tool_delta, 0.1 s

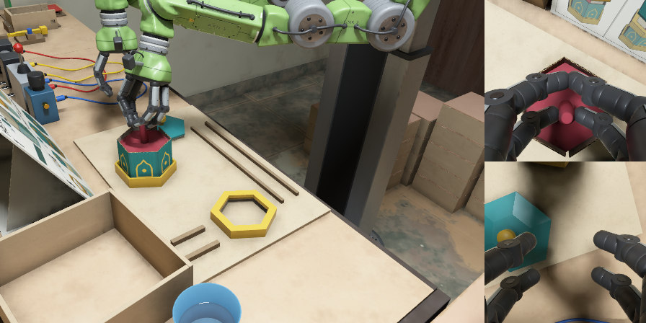R -263 490 966, 6 99 -16, -95 1 -32, 48, tips 18 -32 147, 18 32 147, -18 32 147, -18 -32 146. L -189 484 798, -18 90 -39, -91 0 42, 0, tips 18 7 144, 18 -3 143, -18 -12 146, -18 16 146. Base. Camera 634, 4 58 81, 100 -7 0

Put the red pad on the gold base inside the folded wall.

R500500500500500500499t500500500i500500500m500500500r500500500 L492499517t500486493i500520488m500529484r500470485 B500500500
